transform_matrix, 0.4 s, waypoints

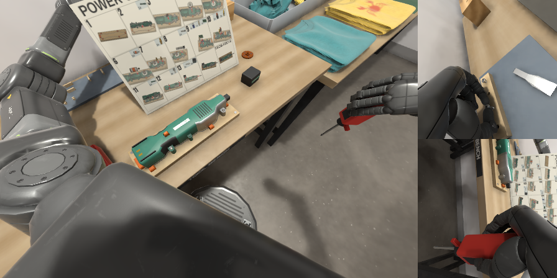R 470 -209 98, 42 17 -89, -37 93 0, 30, tips 15 24 124, 20 69 125, 5 69 125, -12 69 122, -27 64 109. L 545 618 23, 12 11 -99, -92 39 -7, 0, tips 18 -35 106, 19 -56 108, 7 -44 69, -10 -41 61, -21 -40 55. Base. Head 26 57. Camera 120 32 405, 37 23 -90, 43 -90 -6
right matrix: -0.828 -0.373 0.419 0.470 -0.333 0.928 0.167 -0.209 -0.451 -0.002 -0.892 0.098; gripper: 0.030; thumb: 0.015 0.024 0.124; index: 0.020 0.069 0.125; middle: 0.005 0.069 0.125; ring: -0.012 0.069 0.122; little: -0.027 0.064 0.109
left matrix: -0.381 -0.916 0.125 0.545 -0.912 0.395 0.113 0.618 -0.153 -0.071 -0.986 0.023; gripper: 0.000; thumb: 0.018 -0.035 0.106; index: 0.019 -0.056 0.108; middle: 0.007 -0.044 0.069; ring: -0.010 -0.041 0.061; little: -0.021 -0.040 0.055
base: 0.000 0.000 0.000
head: 0.450 1.000

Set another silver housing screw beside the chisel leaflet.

right matrix: -0.827 -0.372 0.422 0.470 -0.333 0.928 0.167 -0.209 -0.454 -0.002 -0.891 0.099; gripper: 0.015; thumb: 0.017 0.060 0.110; index: 0.020 0.047 0.118; middle: 0.005 0.057 0.121; ring: -0.012 0.066 0.122; little: -0.026 0.063 0.109
left matrix: -0.380 -0.916 0.127 0.544 -0.912 0.394 0.114 0.619 -0.154 -0.072 -0.985 0.040; thumb: 0.018 -0.039 0.105; index: 0.019 -0.054 0.107; ring: -0.010 -0.041 0.062
